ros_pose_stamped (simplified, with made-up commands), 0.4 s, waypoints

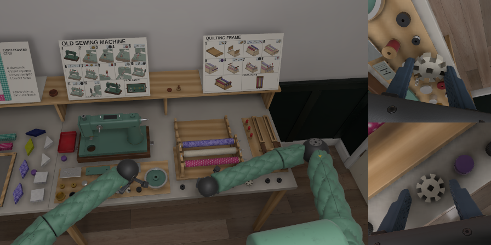R 595 57 39, 46 -20 -87, -40 -92 0, 56. L 576 459 126, 13 17 -98, -79 62 0, 44. Base. Camera -58 310 1391, 61 -10 -78, -11 -99 4
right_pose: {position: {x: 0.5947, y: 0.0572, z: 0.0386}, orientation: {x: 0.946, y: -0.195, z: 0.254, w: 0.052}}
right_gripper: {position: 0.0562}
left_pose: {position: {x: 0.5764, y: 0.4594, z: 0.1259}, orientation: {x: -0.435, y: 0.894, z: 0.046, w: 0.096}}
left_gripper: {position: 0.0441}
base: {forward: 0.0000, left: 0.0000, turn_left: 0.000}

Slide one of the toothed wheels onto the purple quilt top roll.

right_pose: {position: {x: 0.6043, y: 0.0547, z: 0.0182}, orientation: {x: 0.946, y: -0.194, z: 0.254, w: 0.051}}
left_pose: {position: {x: 0.5762, y: 0.4593, z: 0.1261}, orientation: {x: -0.435, y: 0.894, z: 0.046, w: 0.096}}
left_gripper: {position: 0.0343}
